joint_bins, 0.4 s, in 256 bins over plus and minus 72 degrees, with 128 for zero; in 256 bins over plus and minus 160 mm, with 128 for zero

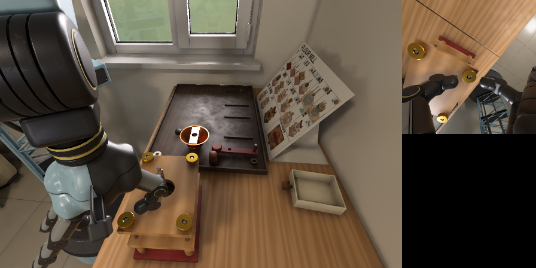R joints -22 37 -40 106 31 49 87, 694 -96 1022, 0 -1 -100, -52 -86 1, 39, tips 0 -32 158, 30 123 159, 0 30 160, -30 123 159. Torso joints 555. Camera 912 -141 1364, -46 60 -66, 81 59 -3

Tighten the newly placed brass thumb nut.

128 129 129 129 129 127 127 66 128 128 128 128 128 128 128 128 128 128 128 128 128
